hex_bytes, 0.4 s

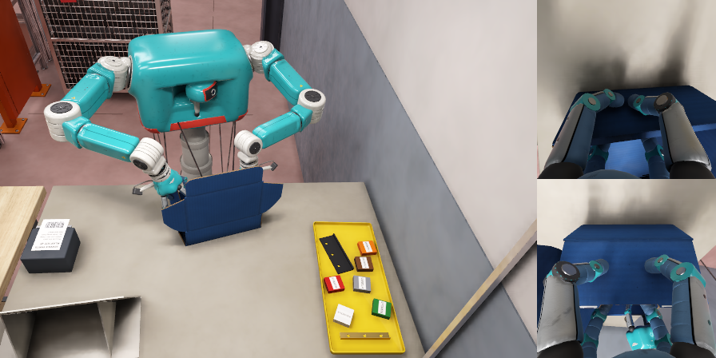R -207 929 844, 32 94 12, 38 -24 89, 54, tips 0 -35 123, 36 0 123, 0 33 123, -32 0 123. L 6 1019 952, 7 99 -15, 91 -12 -39, 9, tips 0 12 121, 13 0 122, 0 -11 122, -12 0 122. Base. Camera 1061, 5 70 72, 100 -7 0

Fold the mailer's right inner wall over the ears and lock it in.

69496E94D8008008007928007E280583C8007FB8008298017D7800801800800800800800800FFF800800800800800800800800800800800800800800800
